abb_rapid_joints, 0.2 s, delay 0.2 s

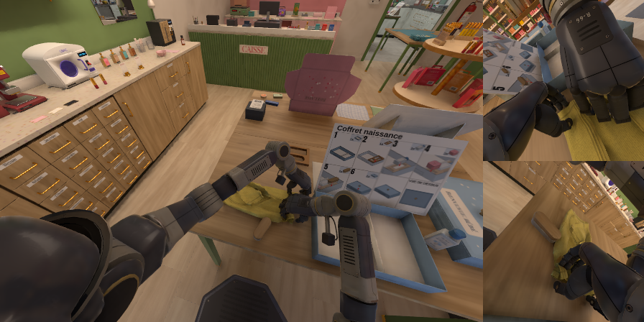R joints 34 13 -38 105 42 -96 -62, 404 -102 20, 7 -2 -100, 23 97 0, 34, tips 15 22 124, 21 71 125, 4 71 125, -13 71 121, -28 74 109. L joints -9 52 -38 50 62 -76 -55, 507 -116 19, -7 0 -100, 2 100 -1, 25, tips 15 -27 124, 21 -67 125, 4 -67 125, -13 -68 121, -28 -70 109. Torso joints 580. Base. Head 14 48. Camera 110 19 620, 65 17 -74, 25 -97 0
T_ROB_R: MoveAbsJ [33.7,12.6,-38.0,105.2,41.6,-95.5,-62.1], vmax, fine, tool0;
T_ROB_R: g_MoveTo 33.5;
T_ROB_R: Set_thumb [14.8,22.5,124.3];
T_ROB_R: Set_index [21.1,70.9,125.0];
T_ROB_R: Set_middle [3.9,71.0,125.4];
T_ROB_R: Set_ring [-12.9,71.5,121.3];
T_ROB_R: Set_little [-27.7,73.5,108.9];
T_ROB_L: MoveAbsJ [-9.1,52.0,-37.7,50.2,61.6,-75.9,-55.5], vmax, fine, tool0;
T_ROB_L: g_MoveTo 25.5;
T_ROB_L: Set_thumb [14.8,-26.7,124.2];
T_ROB_L: Set_index [21.1,-67.2,125.4];
T_ROB_L: Set_middle [4.1,-67.2,125.3];
T_ROB_L: Set_ring [-13.0,-68.0,121.3];
T_ROB_L: Set_little [-27.8,-69.6,109.2];
Set_torso [579.7];
Set_base [0.0,0.0,0.0];
Set_head [14.4,47.6];

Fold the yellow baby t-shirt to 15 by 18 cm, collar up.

T_ROB_R: MoveAbsJ [33.7,12.6,-38.0,104.8,41.6,-95.2,-62.4], vmax, fine, tool0;
T_ROB_R: g_MoveTo 33.7;
T_ROB_R: Set_thumb [14.9,22.3,124.3];
T_ROB_R: Set_index [21.1,71.9,126.0];
T_ROB_R: Set_middle [4.0,71.2,125.4];
T_ROB_R: Set_little [-27.7,73.7,108.9];
T_ROB_L: MoveAbsJ [-9.3,51.9,-37.7,49.6,61.6,-75.5,-55.9], vmax, fine, tool0;
T_ROB_L: g_MoveTo 26.5;
T_ROB_L: Set_thumb [14.9,-26.5,124.3];
T_ROB_L: Set_index [21.0,-66.9,125.5];
T_ROB_L: Set_middle [4.1,-67.3,125.3];
T_ROB_L: Set_ring [-13.0,-68.1,121.3];
T_ROB_L: Set_little [-27.7,-69.8,109.2];
Set_base [-0.2,-0.1,0.0];
